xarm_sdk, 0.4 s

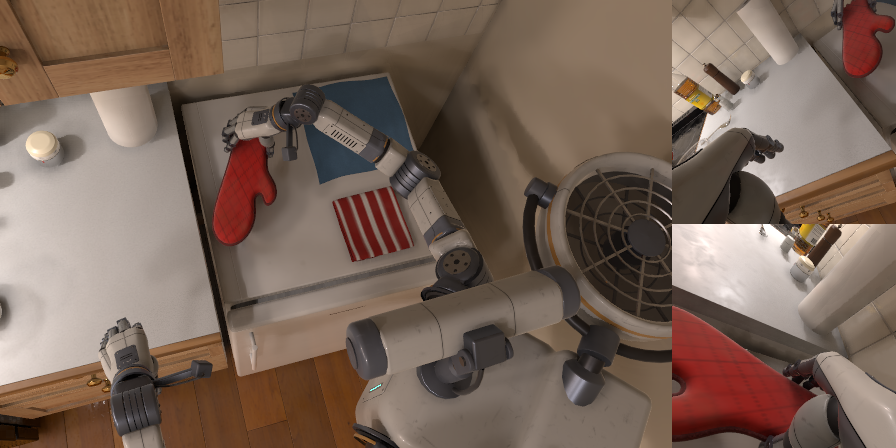R 562 -305 91, 0 0 -100, 93 38 0, 78, tips 15 10 127, 23 104 125, 4 103 126, -14 102 122, -28 104 103. L 472 191 182, 0 0 -100, -82 57 0, 96, tips 15 12 123, 21 -106 124, 4 -106 125, -13 -107 122, -28 -104 102. Camera 228 232 1252, 7 -38 -92, -86 -48 14
right.set_servo_cartesian([561.5, -304.9, 91.1, -179.9, 0.1, 112.1])
right.set_gripper_position(689)
right.move_thumb(15.2, 10.4, 127.1)
right.move_index(22.9, 103.9, 124.9)
right.move_middle(3.8, 102.5, 126.2)
right.move_ring(-13.8, 102.5, 121.8)
right.move_little(-28.1, 103.7, 102.5)
left.set_servo_cartesian([471.9, 191.4, 181.5, 179.8, 0.0, -124.9])
left.set_gripper_position(850)
left.move_thumb(15.0, 12.0, 123.1)
left.move_index(21.1, -105.7, 124.2)
left.move_middle(4.0, -106.2, 125.3)
left.move_ring(-12.5, -106.9, 121.5)
left.move_little(-28.1, -104.4, 102.2)

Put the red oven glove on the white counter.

right.set_servo_cartesian([545.9, -285.9, 159.4, -179.8, -0.2, 112.1])
right.set_gripper_position(539)
right.move_thumb(15.2, 28.4, 125.1)
right.move_index(22.2, 96.0, 127.1)
right.move_middle(4.9, 94.1, 126.1)
right.move_ring(-13.8, 99.2, 121.8)
right.move_little(-27.6, 104.5, 102.6)
left.set_servo_cartesian([471.8, 191.4, 181.4, 179.8, 0.1, -124.9])
